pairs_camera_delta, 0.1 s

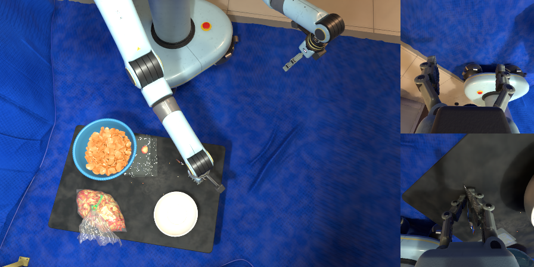R -2 156 1135, 0 30 96, -66 72 -22, 2. L 363 -272 1134, -9 18 98, -80 57 -17, 104. Camera 1147, 0 -30 -96

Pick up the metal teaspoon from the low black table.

R: position x=+0 y=-7 z=-22 rotation rx=+0.1 ry=+0.0 rz=+0.0 grip=-2 | L: position x=+0 y=+0 z=+0
